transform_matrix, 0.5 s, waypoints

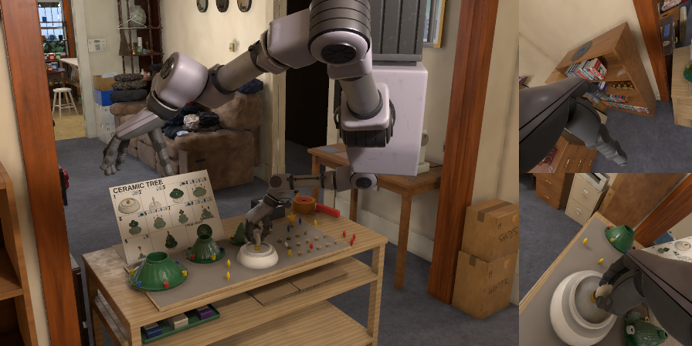R 412 -386 955, -1 0 -100, 81 59 -1, 17, tips 15 31 124, 22 63 125, 5 63 125, -12 41 57, -27 39 52. L 488 386 1467, 0 0 -100, -100 0 0, 96, tips 15 12 123, 26 -105 124, 5 -106 125, -16 -106 122, -40 -102 103. Base. Camera 35 1327 1788, 20 -93 -31, -98 -21 0
right matrix: -0.593 0.805 -0.010 0.412 0.805 0.593 0.003 -0.386 0.009 -0.007 -1.000 0.955; gripper: 0.017; thumb: 0.015 0.031 0.124; index: 0.022 0.063 0.125; middle: 0.005 0.063 0.125; ring: -0.012 0.041 0.057; little: -0.027 0.039 0.052
left matrix: -0.001 -1.000 0.002 0.488 -1.000 0.001 -0.001 0.386 0.001 -0.002 -1.000 1.467; gripper: 0.096; thumb: 0.015 0.012 0.123; index: 0.026 -0.105 0.124; middle: 0.005 -0.106 0.125; ring: -0.016 -0.106 0.122; little: -0.040 -0.102 0.103
base: 0.000 0.000 0.000

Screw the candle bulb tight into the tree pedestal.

right matrix: 0.400 0.916 -0.001 0.413 0.916 -0.400 0.002 -0.387 0.001 -0.002 -1.000 0.955; gripper: 0.002; thumb: 0.016 0.043 0.120; index: 0.021 0.056 0.123; middle: 0.005 0.056 0.122; ring: -0.012 0.043 0.056; little: -0.028 0.040 0.051
left matrix: -0.001 -1.000 0.001 0.488 -1.000 0.001 0.001 0.386 -0.001 -0.001 -1.000 1.467
base: 0.000 0.000 -0.001
